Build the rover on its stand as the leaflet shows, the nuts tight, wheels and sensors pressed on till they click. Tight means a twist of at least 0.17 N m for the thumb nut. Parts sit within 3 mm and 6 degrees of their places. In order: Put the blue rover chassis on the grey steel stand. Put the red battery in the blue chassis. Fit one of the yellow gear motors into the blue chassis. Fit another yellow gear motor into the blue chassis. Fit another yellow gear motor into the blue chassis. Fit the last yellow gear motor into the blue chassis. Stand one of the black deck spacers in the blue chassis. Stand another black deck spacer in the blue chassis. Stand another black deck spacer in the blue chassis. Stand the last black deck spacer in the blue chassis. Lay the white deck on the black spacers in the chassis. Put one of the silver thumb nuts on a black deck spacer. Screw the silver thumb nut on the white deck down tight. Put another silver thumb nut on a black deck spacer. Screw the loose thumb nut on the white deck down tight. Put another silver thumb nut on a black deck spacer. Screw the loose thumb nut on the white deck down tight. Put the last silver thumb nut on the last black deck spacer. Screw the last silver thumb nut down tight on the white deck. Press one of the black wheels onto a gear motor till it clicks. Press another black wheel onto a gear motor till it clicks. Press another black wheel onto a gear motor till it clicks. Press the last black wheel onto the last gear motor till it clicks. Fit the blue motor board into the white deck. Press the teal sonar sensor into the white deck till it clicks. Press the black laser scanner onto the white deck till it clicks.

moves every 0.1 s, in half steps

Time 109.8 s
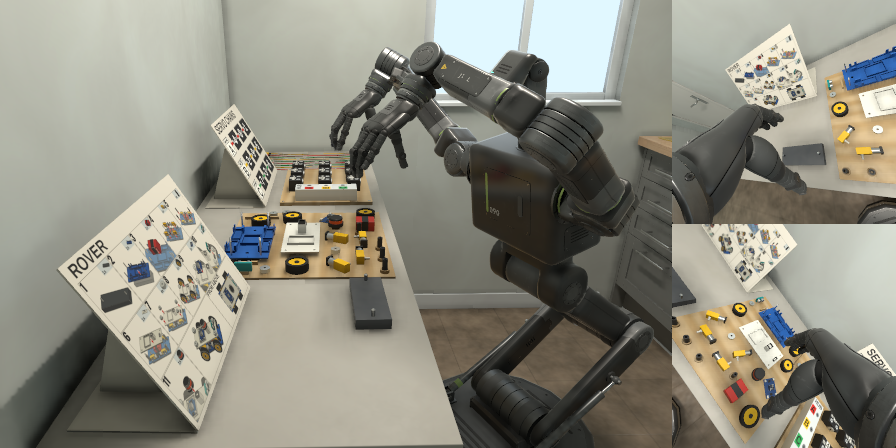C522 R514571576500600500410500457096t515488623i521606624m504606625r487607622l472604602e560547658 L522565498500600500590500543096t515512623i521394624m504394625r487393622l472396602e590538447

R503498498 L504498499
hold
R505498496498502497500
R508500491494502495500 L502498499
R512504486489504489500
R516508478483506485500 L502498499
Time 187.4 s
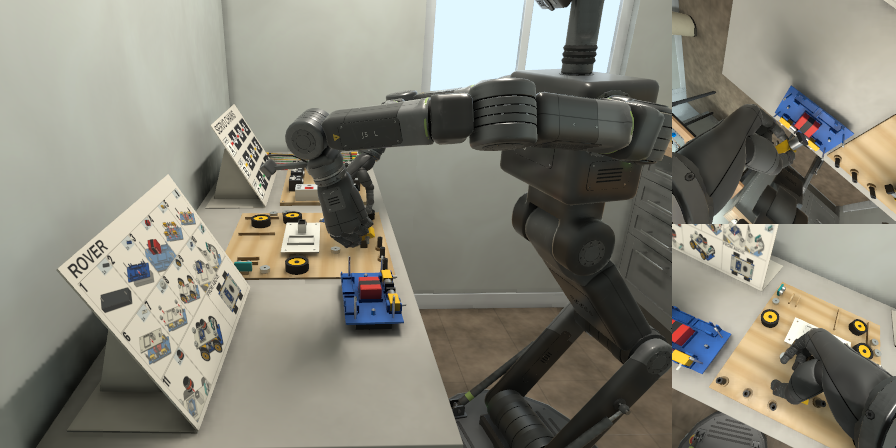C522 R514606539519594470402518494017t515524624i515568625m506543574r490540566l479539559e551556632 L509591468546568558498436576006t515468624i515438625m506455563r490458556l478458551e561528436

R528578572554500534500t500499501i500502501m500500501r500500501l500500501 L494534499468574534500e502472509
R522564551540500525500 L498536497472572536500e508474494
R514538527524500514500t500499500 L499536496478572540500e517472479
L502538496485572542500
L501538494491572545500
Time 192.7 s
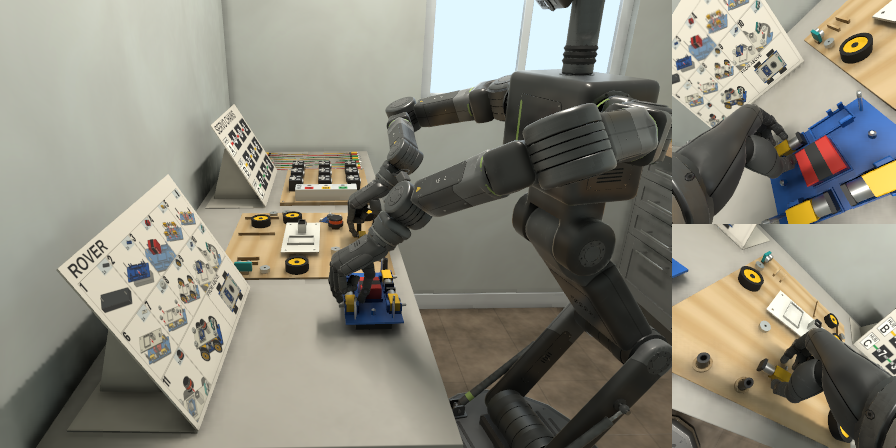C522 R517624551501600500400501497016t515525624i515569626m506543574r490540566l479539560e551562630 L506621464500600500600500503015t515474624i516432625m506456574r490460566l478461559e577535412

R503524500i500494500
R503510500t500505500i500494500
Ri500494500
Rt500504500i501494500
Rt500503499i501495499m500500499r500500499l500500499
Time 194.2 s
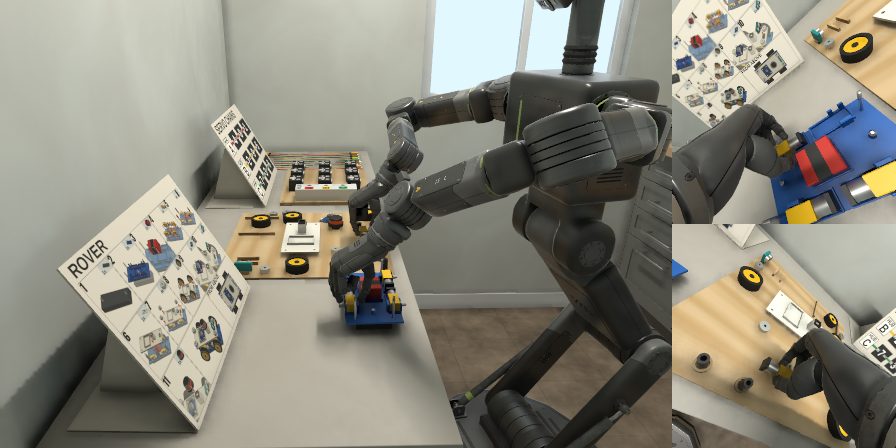C522 R517623551501600500400501497006t515531624i515560626m507544566r490540558l479540553e551563630 L506621464500600500600500503015t515474624i516432625m506456574r490460566l479461560e577535412

R496496498m500500497l500501498 L503494500
R468488484m500501498r499501499 L503474500
R440478465 L503450498e512468493
R424468435498498501500 L514432479501504502500e534456476
R428462409m500501499r500502499l500501500 L530426454500508500500e563472451
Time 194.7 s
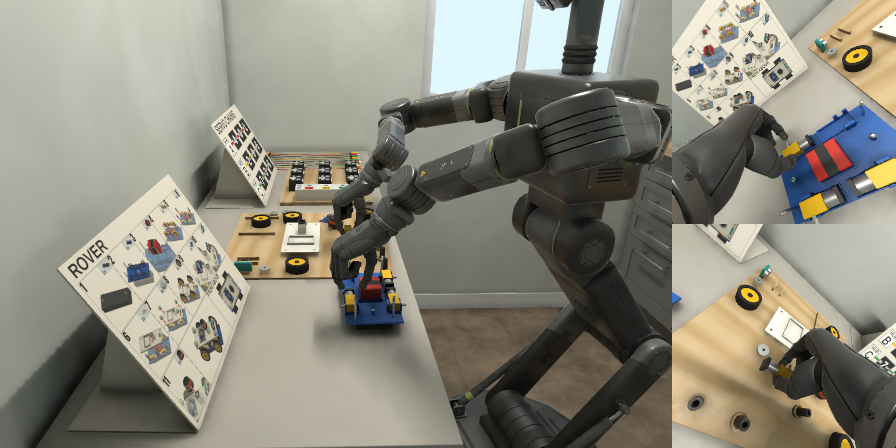C522 R505619543501600499400501497006t515531624i515560626m507545563r490542556l478541551e546562624 L508612461499600500600501501015t515474624i516432625m506456574r490460566l479461560e580530410

R439460388 L551432425502510499500e593482434
R452464378501500502500 L562444407502512499500e609492431
R464468371 L569456396500514500500e623506433
R474470371 L570462398500516500500e627516442
R485476370 L570470398499516498500
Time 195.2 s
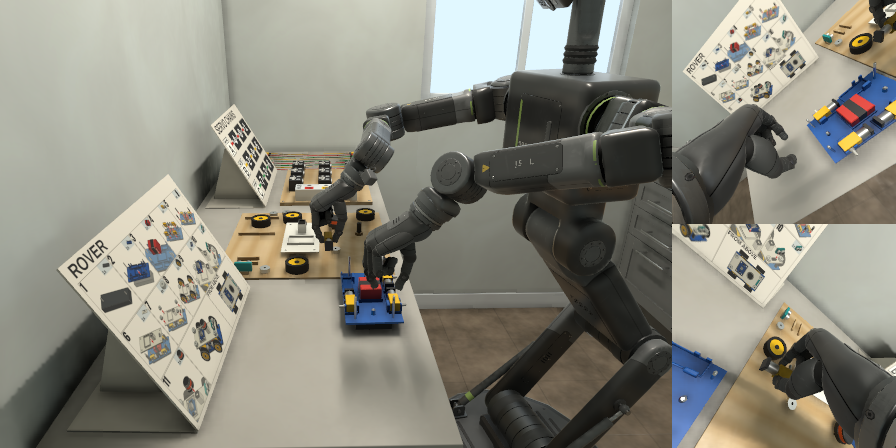C522 R494612512501600500400501497007t515531624i515560626m507546563r490543556l478542551e534560595 L523600437499600500599501490015t515474624i516432625m506456574r490460566l479461560e607529394

R498482370500498503500e487494371 L570474398499516498500e624534465
R518494373e498498376 L570478398499516498500
R536506384e508504385 L569482399499514498500
R557522416498500501500e513516419 L560486414500512500500
R563528454 L547492433500510500500
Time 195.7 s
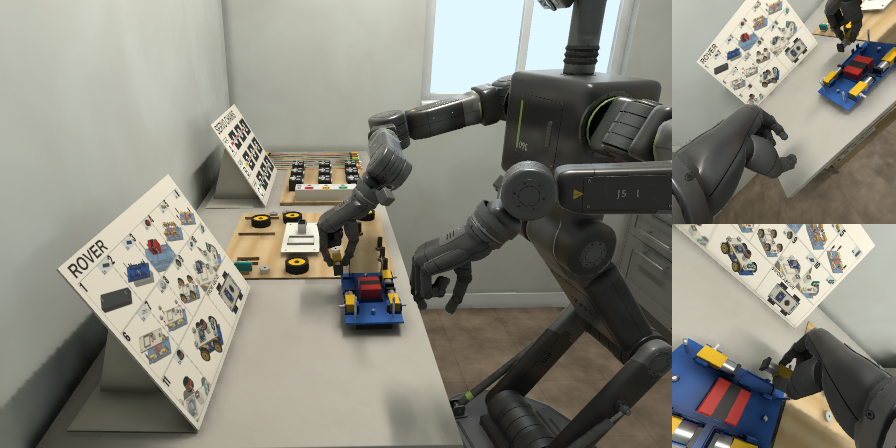C522 R500612485500600501400500496007t515531624i515560626m507546563r490543556l478542551e533561566 L538596415500600500598500479015t515474624i516432625m506456574r490460566l479461560e636537388

R545522486 L526496465
R519508498 L510496490
hold
hold
hold
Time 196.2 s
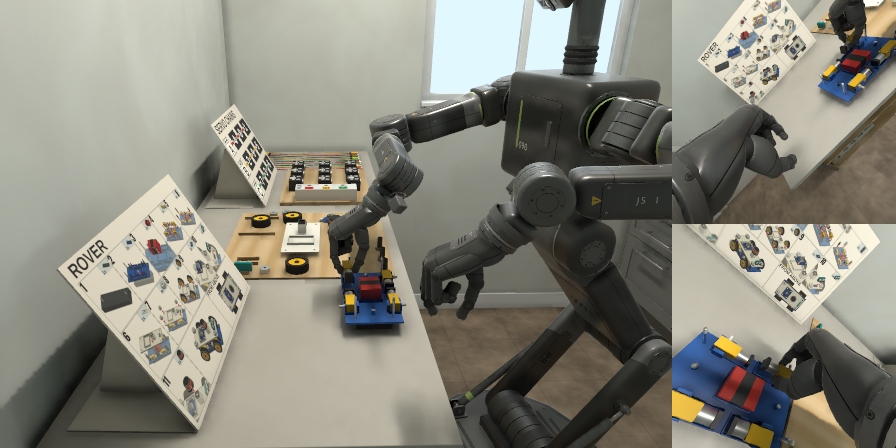C522 R505615483500600500400500496007t515531624i515560626m507546563r490543556l478542551e534563564 L541595410500600500597500477015t515474624i516432625m506456574r490460566l479461560e640539388

hold
hold
L501498504
R501498504
hold
L502498503
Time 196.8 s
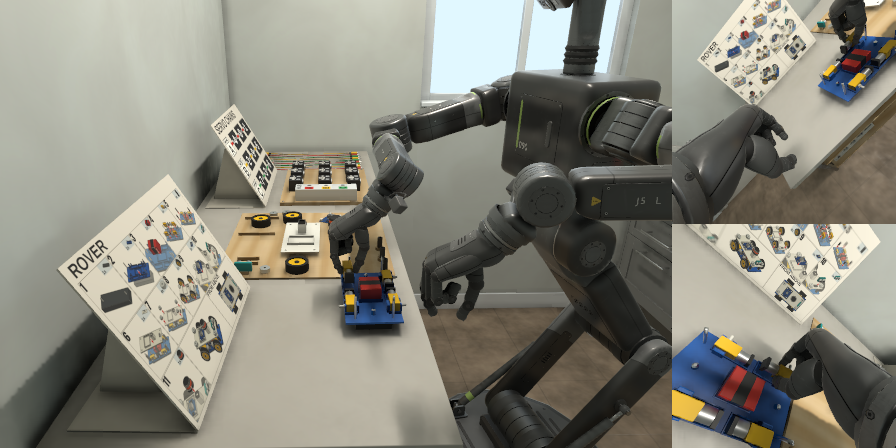C522 R505615483500600500400500496007t515531624i515560626m507546563r490543556l478542551e534563564 L541596410500600500597500477015t515474624i516432625m506456574r490460566l479461560e640539388

hold
hold
R501504504500502500500
R501510504502502499500
R502518503
R501520502
